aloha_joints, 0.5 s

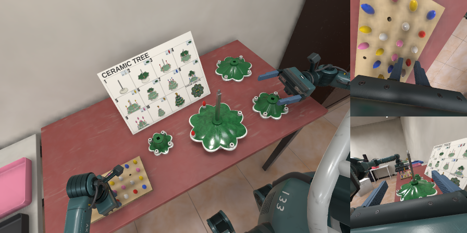R joints 36 79 -42 114 -2 49 -97, 407 -187 997, 17 98 10, 98 -17 0, 110. L joints 95 87 -92 106 -89 93 -62, 374 461 844, 0 0 -100, -99 -17 0, 28. Torso joints 260. Base. Camera 128 231 1518, 56 -13 -82, -43 -89 -15
[1.662, 1.526, -1.612, 1.851, -1.552, 1.616, -1.075, 0.25, 0.631, 1.375, -0.733, 1.992, -0.028, 0.858, -1.689, 1.00, 0.260, 0.000, 0.000, 0.000]

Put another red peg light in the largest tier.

[1.634, 1.529, -1.627, 1.852, -1.566, 1.575, -1.074, 0.25, 0.631, 1.375, -0.733, 1.992, -0.028, 0.858, -1.690, 1.00, 0.260, 0.000, 0.000, 0.000]
